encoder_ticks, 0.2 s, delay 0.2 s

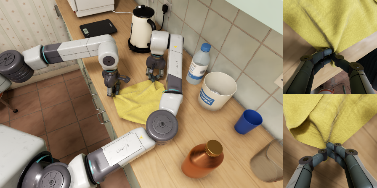R joints 122 49 -88 60 -89 102 102, 723 -389 17, 0 1 -100, 0 100 1, 0, tips 0 -3 145, 12 0 146, -12 1 146. L joints 125 -19 -88 44 -79 97 -116, 564 -233 18, 0 0 -100, -100 0 0, 0, tips 0 9 146, 12 -4 147, -12 -4 147. Torso joints 90. Camera 88 -501 700, 59 16 -79, 31 -95 3
3434,2607,1049,2736,1038,3212,3206,0,0,-3,145,12,0,146,-12,1,146,3466,1828,1048,2543,1148,3156,726,0,0,9,146,12,-4,147,-12,-4,147,90

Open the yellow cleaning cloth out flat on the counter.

3449,2605,1049,2738,1033,3230,3208,0,0,4,141,12,-7,144,-12,-6,143,3468,1853,1067,2577,1154,3139,740,0,0,-1,141,12,4,144,-12,4,144,89
